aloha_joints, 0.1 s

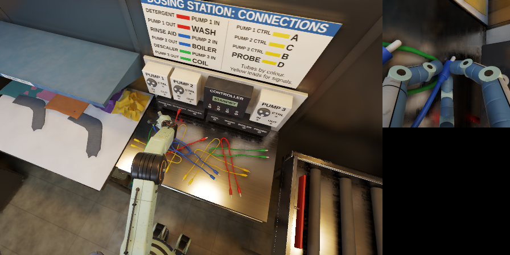R joints -14 50 79 -86 -26 121, 690 296 917, 52 59 -62, 86 -34 39, 12, tips 0 -14 145, 11 7 145, -12 8 146. Torso joints 280. Base. Camera 199 -141 1909, 44 20 -88, 38 -93 -2
[-0.246, 0.874, 1.373, -1.507, -0.448, 2.117, 0.09, 0.000, -0.014, 0.145, 0.011, 0.007, 0.145, -0.012, 0.008, 0.146, 0.280, 0.000, 0.000, 0.000]

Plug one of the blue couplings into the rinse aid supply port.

[-0.247, 0.868, 1.377, -1.513, -0.445, 2.124, 0.00, 0.000, -0.010, 0.144, 0.006, 0.003, 0.142, -0.006, 0.004, 0.142, 0.280, 0.000, 0.000, 0.000]
